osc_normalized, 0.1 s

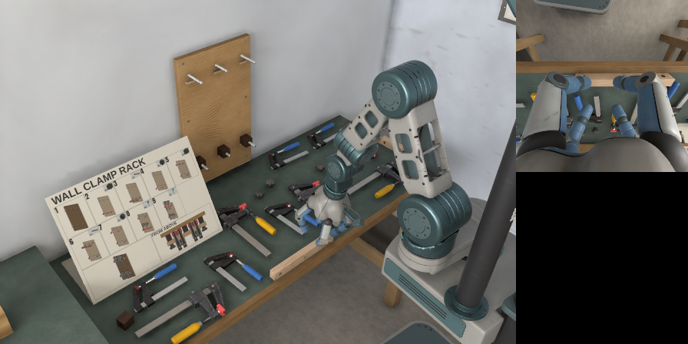R 377 188 88, 21 3 -98, 61 78 15, 58, tips 0 -38 158, 39 0 158, 0 39 158, -38 0 157. Base. Camera -412 940 1119, 65 -45 -61, -57 -82 0

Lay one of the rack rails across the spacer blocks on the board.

[0.007, 0.002, -0.036, 0.000, 0.000, 0.000, 0.27, 0.000, 0.000, 0.000, 0.000, 0.000, 0.000, 0.000, 0.000, 0.000, 0.000, 0.000, 0.000, 0.000, 0.000, 0.000]
